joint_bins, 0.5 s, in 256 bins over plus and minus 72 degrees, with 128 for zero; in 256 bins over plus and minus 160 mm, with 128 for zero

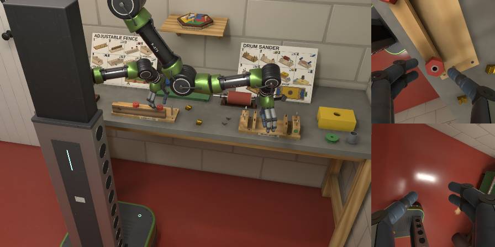R joints 87 27 78 20 -107 76, 98 -784 199, -31 -18 -93, -88 -32 35, 50, tips 0 -34 145, 12 33 147, -12 33 147. L joints -66 12 81 -22 -59 -142, 320 -245 100, -2 -2 -100, 82 -57 -1, 48, tips 0 33 146, 12 -32 146, -12 -32 147. Torso joints 821. Base. Camera -1150 -707 1102, 79 17 -59, 21 -98 -1

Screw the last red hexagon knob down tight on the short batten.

128 128 128 128 128 128 102 128 128 128 128 128 128 128 128 128 131 125 134 135 126 177 97 128 128 128 128 128 128 128 128 128 128 128 128 128
